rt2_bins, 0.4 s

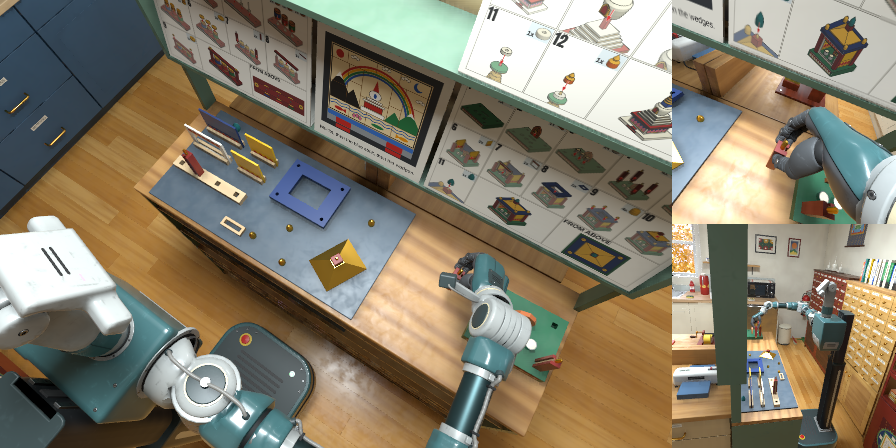R 507 -405 163, 1 36 -93, 100 1 1, 15, tips 16 31 124, 23 61 125, 6 61 125, -10 43 56, -22 42 51. Base. Camera 183 -367 1027, 30 26 -92, 57 -82 -5

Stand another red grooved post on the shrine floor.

0 136 113 131 128 128 49 254 128 128 128 128 128 128 128 128 128 128 128 128 128 128 128 128 128 128
